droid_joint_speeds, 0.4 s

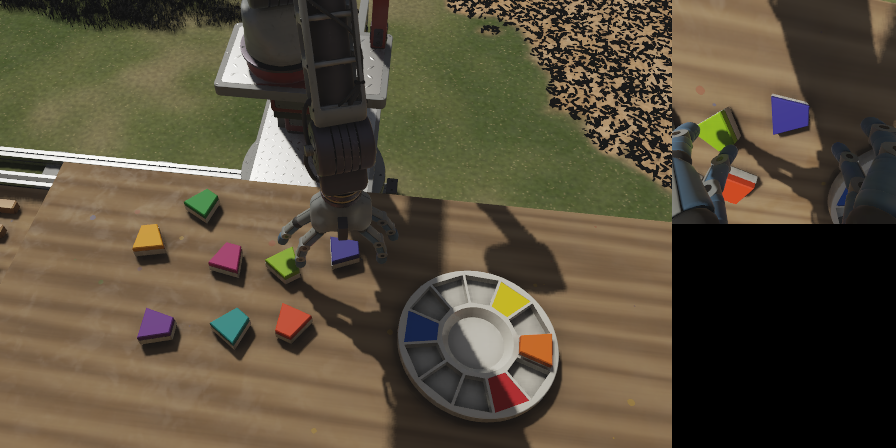R joints -21 31 119 0 30 -79, 720 170 894, 0 0 -100, -18 98 0, 126, tips 18 -94 134, 18 88 137, -18 66 148, -18 -66 149. Torso joints 430. Camera 1249 227 1716, -57 -7 -82, -12 99 0

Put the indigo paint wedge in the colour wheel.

[-0.01, -0.01, 0.02, 0.00, -0.01, 0.01, 0.00, 0.000, -0.003, -0.002, 0.000, 0.015, -0.005, 0.000, -0.016, 0.000, 0.000, 0.019, 0.001, 0.000]
